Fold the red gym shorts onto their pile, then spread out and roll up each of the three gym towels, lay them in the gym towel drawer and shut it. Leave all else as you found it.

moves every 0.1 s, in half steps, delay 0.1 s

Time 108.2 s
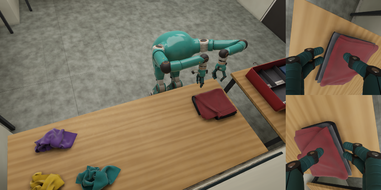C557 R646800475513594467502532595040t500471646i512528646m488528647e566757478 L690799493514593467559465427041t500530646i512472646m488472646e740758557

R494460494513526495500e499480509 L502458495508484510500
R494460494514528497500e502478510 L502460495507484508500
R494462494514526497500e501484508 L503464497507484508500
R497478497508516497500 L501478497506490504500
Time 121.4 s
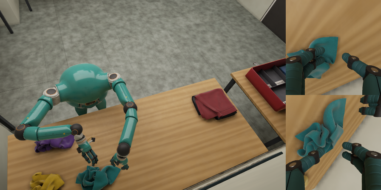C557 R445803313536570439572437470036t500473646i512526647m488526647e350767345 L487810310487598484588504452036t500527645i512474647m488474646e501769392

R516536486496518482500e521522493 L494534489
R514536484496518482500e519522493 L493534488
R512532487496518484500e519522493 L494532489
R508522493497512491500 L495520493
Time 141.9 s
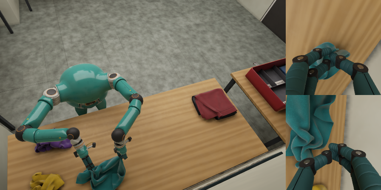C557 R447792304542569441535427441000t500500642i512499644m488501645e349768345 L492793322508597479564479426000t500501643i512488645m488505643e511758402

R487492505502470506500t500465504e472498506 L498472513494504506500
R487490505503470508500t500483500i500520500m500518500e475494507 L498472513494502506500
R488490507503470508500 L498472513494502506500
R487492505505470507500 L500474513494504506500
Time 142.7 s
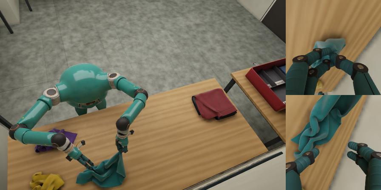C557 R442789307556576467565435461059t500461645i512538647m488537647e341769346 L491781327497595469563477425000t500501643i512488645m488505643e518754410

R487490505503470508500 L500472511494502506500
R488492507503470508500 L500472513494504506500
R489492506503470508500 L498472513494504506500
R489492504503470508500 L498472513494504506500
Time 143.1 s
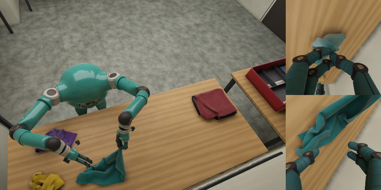C557 R439787309558579481576439475059t500461645i512538647m488538647e341769346 L491775330492593464562477425000t500500643i512488645m488505643e521752413

R487494505501470502500 L498468513492504507500
R486498509500472494500e487510500 L500460517490504508500
R483500511502472489500e478510504 L499456520491506510500
R483500512502472487500e477516502 L499454520491506510500e510490522
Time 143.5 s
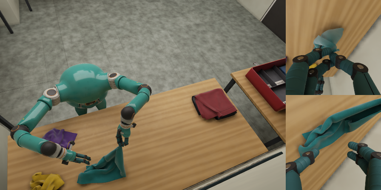C557 R436786310560580495580440492060t500461645i512538647m488538647e341771346 L491768333486590459561475425000t500500643i512488645m488505643e524751417

R483502511502474487500 L498456518491506510500e509488520
R485500512503474486500 L498454518491508512500e509490518
R483502511503472486500 L499456520491508512500
R483502511501472485500 L499454520491506510500
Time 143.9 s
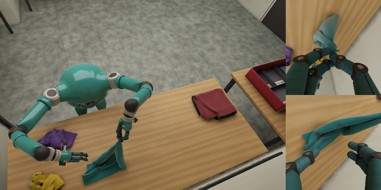C557 R433786314567573510573432507060t500461645i512538647m488538647e337775346 L490758337477586454559475423000t500500643i512488645m488505643e526749422

R484502510501472485500 L499454520491506510500
R485500512502474487500 L499456520493506509500
R489500510503480490500 L501466515494504506500
R495500504502490495500 L500484506
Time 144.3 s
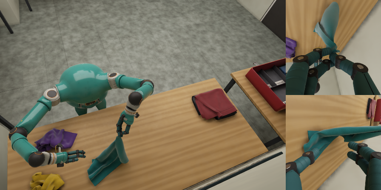C557 R429786317571566525562424521060t500461645i512538647m488538647e336779346 L489748341469581450558474422000t500500643i512489645m488505643e528748425

hold
hold
L500500500
hold
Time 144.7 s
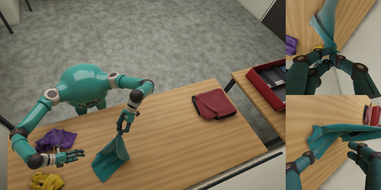C557 R429786317572564528559423523060t500461645i512538647m488538647e336780345 L489745342467579449557474422000t500500643i512489645m488505643e528748425

hold
hold
hold
hold
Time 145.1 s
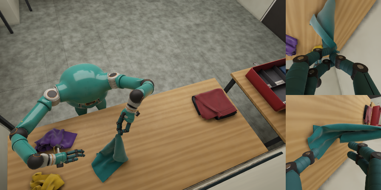C557 R429786317572564528559423523060t500461645i512538647m488538647e336780345 L489745342467579449557474422000t500500643i512489645m488505643e528748425

hold
hold
hold
hold
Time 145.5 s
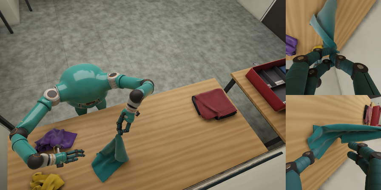C557 R429786317572564528559423523060t500461645i512538647m488538647e336780345 L489745342467579449557474422000t500500643i512489645m488505643e528748425

hold
hold
hold
hold
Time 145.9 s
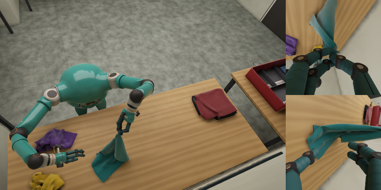C557 R429786317572564528559423523060t500461645i512538647m488538647e336780345 L489745342467579449557474422000t500500643i512489645m488505643e528748425

hold
hold
hold
hold
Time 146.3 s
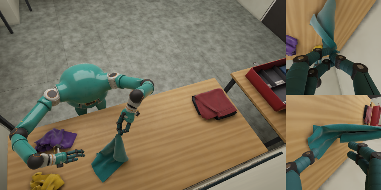C557 R429786317572564528559423523060t500461645i512538647m488538647e336780345 L489745342467579449557474422000t500500643i512489645m488505643e528748425

hold
hold
hold
hold
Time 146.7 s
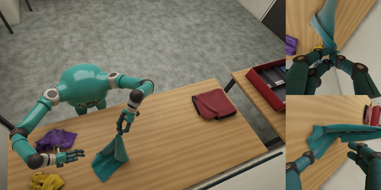C557 R429786317572564528559423523060t500461645i512538647m488538647e336780345 L489745342467579449557474422000t500500643i512489645m488505643e528748425

hold
hold
hold
hold
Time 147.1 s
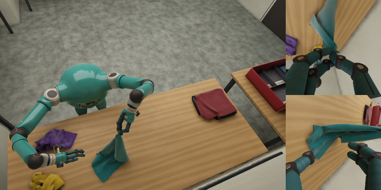C557 R429786317572564528559423523060t500461645i512538647m488538647e336780345 L489745342467579449557474422000t500500643i512489645m488505643e528748425

hold
hold
hold
hold
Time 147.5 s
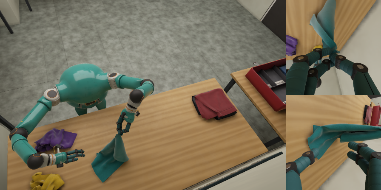C557 R429786317572564528559423523060t500461645i512538647m488538647e336780345 L489745342467579449557474422000t500500643i512489645m488505643e528748425

hold
hold
hold
hold
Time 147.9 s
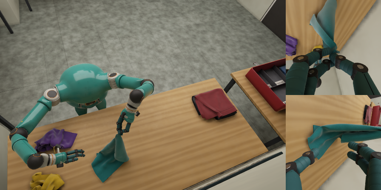C557 R429786317572564528559423523060t500461645i512538647m488538647e336780345 L489745342467579449557474422000t500500643i512489645m488505643e528748425

hold
hold
hold
hold
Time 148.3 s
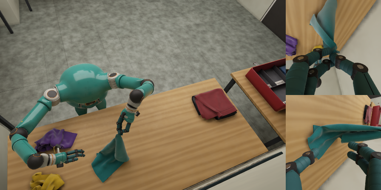C557 R429786317572564528559423523060t500461645i512538647m488538647e336780345 L489745342467579449557474422000t500500643i512489645m488505643e528748425

hold
hold
hold
hold
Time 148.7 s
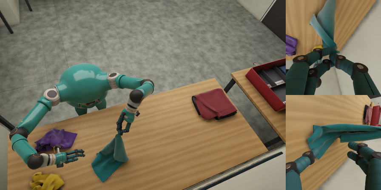C557 R429786317572564528559423523060t500461645i512538647m488538647e336780345 L489745342467579449557474422000t500500643i512489645m488505643e528748425

hold
hold
hold
hold
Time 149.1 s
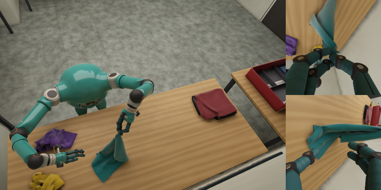C557 R429786317572564528559423523060t500461645i512538647m488538647e336780345 L489745342467579449557474422000t500500643i512489645m488505643e528748425

hold
hold
hold
hold
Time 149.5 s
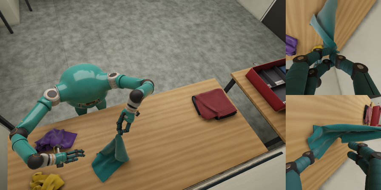C557 R429786317572564528559423523060t500461645i512538647m488538647e336780345 L489745342467579449557474422000t500500643i512489645m488505643e528748425

B500502500
B500506500
B500511500
B500515500
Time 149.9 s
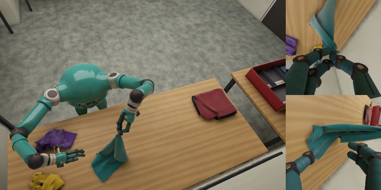C557 R430786317572564528559423523060t500461645i512538647m488538647e337780346 L490745342467579449557474422000t500500643i512489645m488505643e529748425

B500519500
B500523500
B500526500
B500530501
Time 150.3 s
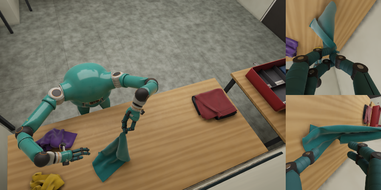C557 R437786320572564528559423523060t500461645i512538647m488538647e344780349 L498745345467579449557474422000t500500643i512489645m488505643e536748428

R500500500 B500532501
B500534500
B500536500
B500537500
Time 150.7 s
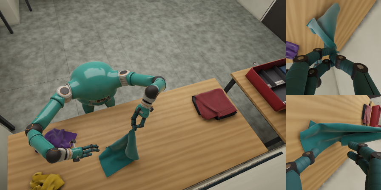C557 R450786325572564528559423523060t500461645i512538647m488538647e357780353 L511745351467579449557474423000t500500643i512488645m488505643e549748434

B500538500
B500538500
B500537501
B500536501
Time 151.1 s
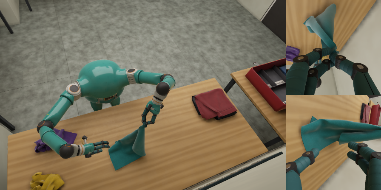C557 R466786331572564528559423523060t500461645i512538647m488538647e373780359 L526746357467579449557474422000t500500643i512488645m488505643e564748440

B500534500
B499532500
B499530500
B500527500
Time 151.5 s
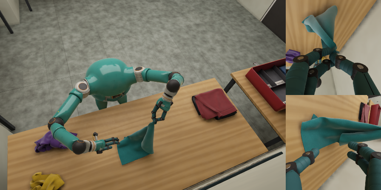C557 R480786337572564529559423523060t500461645i512538647m488538647e387780365 L541746362467579449558474423000t500500643i512488645m488505643e578748445

B500524500
B500520501
B500516501
R498500501 B500512500
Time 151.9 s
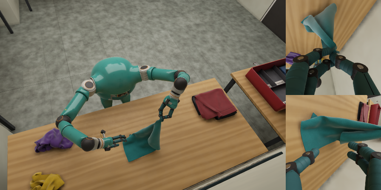C557 R490786341572564529559423523060t500461645i512538647m488538647e397780369 L551746366467579449558474423000t500500643i512488645m488505643e588748449

B500508500
hold
hold
hold
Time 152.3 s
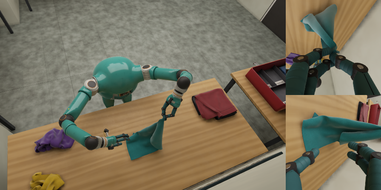C557 R494786343572564529559423523060t500461645i512538647m488538647e400780370 L554746368467579449558474423000t500500643i512489645m488505643e592748451

hold
hold
hold
hold
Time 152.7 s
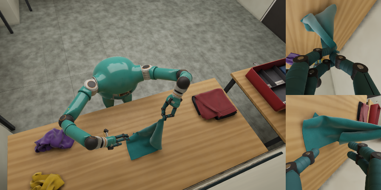C557 R493786342572564529559423523060t500461645i512538647m488538647e400780370 L554746368467579449558474423000t500500643i512489645m488505643e592748451

hold
hold
R499500496497502503500 L514518516504502499500
R500500494495502508500 L531534532508502499500
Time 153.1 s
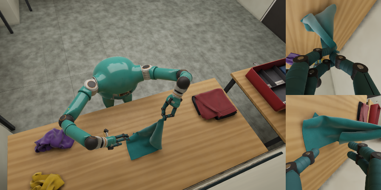C557 R493786342572564529559423523060t500461645i512538647m488538647e400780370 L554745368467579449558474423000t500500643i512489645m488505643e592748451

R500498494493502511500 L540542539510502498500
R499498492491502510500 L538542540512504498500
R497498492493502509500 L535542538512504498500
R497498492493502509500 L536540536512502498500
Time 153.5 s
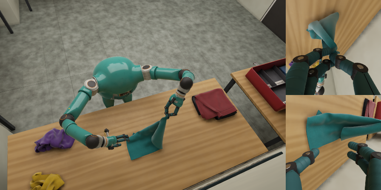C557 R493786341568570524565428526060t500461645i512538647m488538647e402778370 L561754375468583455556478420000t500500643i512489645m488505643e598753457

R499498492493502511500 L537540538510502498500
R499500492493502511500 L535542538511502500500e522514537
R499500492493502509500 L537542538513504500500
R497500492491502510500 L536540536512504498500
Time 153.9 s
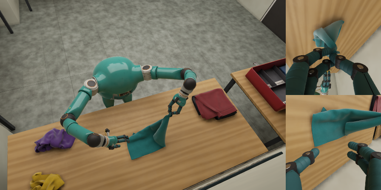C557 R492786339562576519570435528060t500461645i512538647m488538647e404775370 L569763384468587462555484418000t500500643i512489646m488505643e603757464

R497498492491504510500 L534542536512502498500
R499498492493504509500 L535542538510502498500
R500498494493502511500 L535548538508500499500
R503500497494500513500 L535556538505498502500
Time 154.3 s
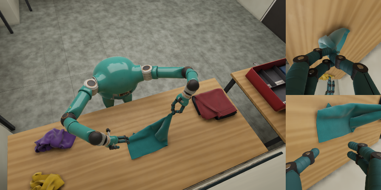C557 R492786337557581513575442530060t500461645i512538647m488538647e406773370 L577772392468590470553491415000t500500642i512489646m488505643e607761471

R504500499492500513500 L535558538505496502500
R503498497491502512500 L535558538505496502500
R501498497491502512500 L533558537505496502500
R503500497493502511500 L533558539503494503500
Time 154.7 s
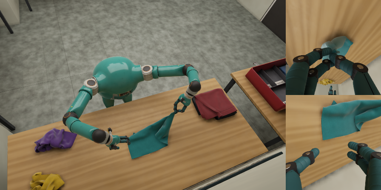C557 R492786336550586508580451533060t500461645i512538647m488538647e409770370 L584785400467590473555495416000t500500642i512489646m488505643e611766482

R503500497493502511500 L533558539503494503500
R503500497491502512500 L535558538503496503500
R502500495492500513500 L533558537504496501500
R502500495492500513500 L533560539504496501500
